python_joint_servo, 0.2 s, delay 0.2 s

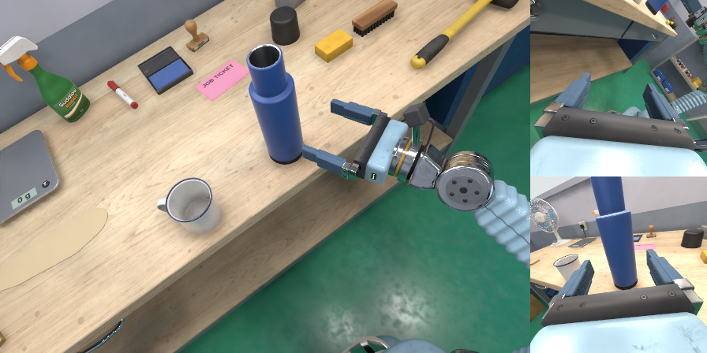R joints -23 -8 -7 85 17 23 144, 541 -202 1024, 91 40 0, 40 -91 0, 94. L joints 2 -19 -21 97 44 86 121, 367 300 848, 48 -80 -36, -67 -60 43, 94. Torso joints 133. Camera 268 4 1487, 49 -14 -86, -56 -81 -18
right.servo_j([-0.406, -0.148, -0.128, 1.477, 0.294, 0.394, 2.512])
right.gripper.move(0.094)
left.servo_j([0.034, -0.329, -0.374, 1.694, 0.763, 1.494, 2.119])
left.gripper.move(0.094)
torso.move(0.133)

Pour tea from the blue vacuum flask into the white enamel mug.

right.servo_j([-0.415, 0.039, -0.152, 1.338, 0.382, 0.358, 2.446])
